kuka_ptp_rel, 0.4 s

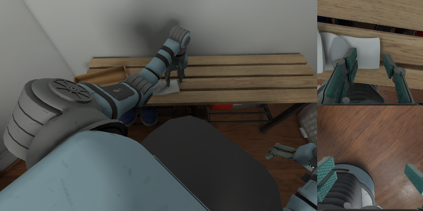R joints 32 0 83 0 -115 0, 454 -212 490, 0 0 -100, 0 -100 0, 120. L joints 37 17 71 14 -109 48, 474 328 495, 0 0 -100, 80 -60 0, 50. Torso joints 13. Camera 82 47 1079, 36 35 -86, 69 -72 -1

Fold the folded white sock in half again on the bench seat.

R: PTP_REL {A1 0.08, A2 -0.06, A3 -0.20, A4 -0.09, A5 0.08, A6 -0.01}
L: PTP_REL {A1 -0.84, A2 -0.91, A3 -4.23, A4 -1.18, A5 4.65, A6 0.04}
L: GRIP(39.8)
